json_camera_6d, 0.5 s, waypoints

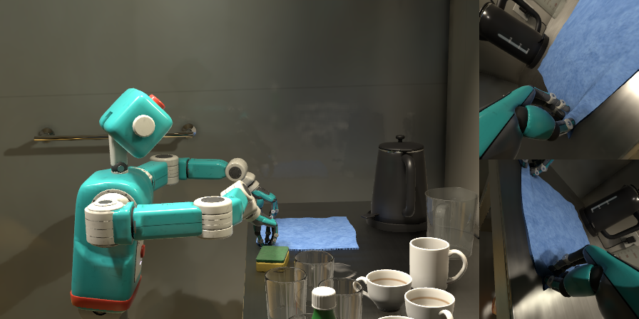R 65 209 1680, 8 97 24, 84 -19 51, 4, tips 9 22 83, 14 36 83, 3 36 83, -8 33 81, -18 34 73. L 82 165 1889, 9 98 20, -99 7 11, 7, tips 10 -18 82, 15 -35 83, 3 -36 83, -9 -34 81, -18 -36 72. Camera 564, -3 -98 -21
{"right": {"position": [0.065, 0.209, 1.680], "rotation": [-0.535, -0.158, 0.830, 0.841, -0.191, 0.506], "gripper": 0.004, "thumb": [0.009, 0.022, 0.083], "index": [0.014, 0.036, 0.083], "middle": [0.003, 0.036, 0.083], "ring": [-0.008, 0.033, 0.081], "little": [-0.018, 0.034, 0.073]}, "left": {"position": [0.082, 0.165, 1.889], "rotation": [-0.090, 0.205, -0.975, -0.992, 0.067, 0.106], "gripper": 0.007, "thumb": [0.010, -0.018, 0.082], "index": [0.015, -0.035, 0.083], "middle": [0.003, -0.036, 0.083], "ring": [-0.009, -0.034, 0.081], "little": [-0.018, -0.036, 0.072]}}

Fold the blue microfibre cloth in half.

{"right": {"position": [0.067, 0.212, 1.681], "rotation": [-0.535, -0.158, 0.830, 0.842, -0.189, 0.506], "gripper": 0.000, "thumb": [0.011, 0.036, 0.078], "index": [0.013, 0.027, 0.081], "middle": [0.003, 0.029, 0.081], "ring": [-0.008, 0.029, 0.080], "little": [-0.018, 0.031, 0.072]}, "left": {"position": [0.084, 0.168, 1.890], "rotation": [-0.091, 0.205, -0.975, -0.992, 0.066, 0.106], "gripper": 0.000, "thumb": [0.011, -0.029, 0.080], "index": [0.014, -0.029, 0.081], "middle": [0.003, -0.030, 0.082], "ring": [-0.009, -0.029, 0.081], "little": [-0.018, -0.031, 0.072]}}
